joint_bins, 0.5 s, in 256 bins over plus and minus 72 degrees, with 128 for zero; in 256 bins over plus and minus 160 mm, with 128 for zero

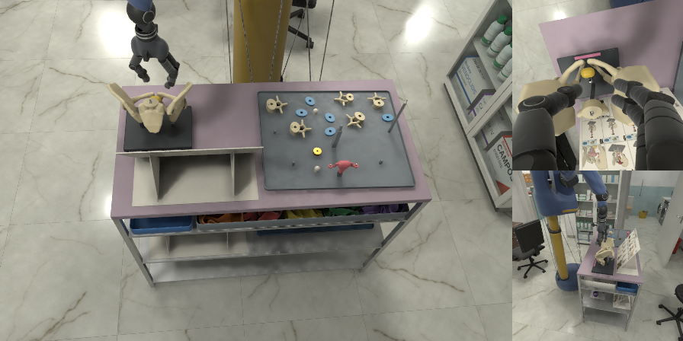R joints 30 129 -86 126 -31 4 50, 151 -762 1107, 3 1 -100, 76 65 3, 52, tips 0 -38 177, 15 37 178, -15 36 178. Torso joints 939. Base. Camera 1033 -1204 2159, -34 38 -86, 66 75 6

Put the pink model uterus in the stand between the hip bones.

125 128 152 140 117 126 128 87 128 128 128 128 128 128 128 128 128 128 128 128 128
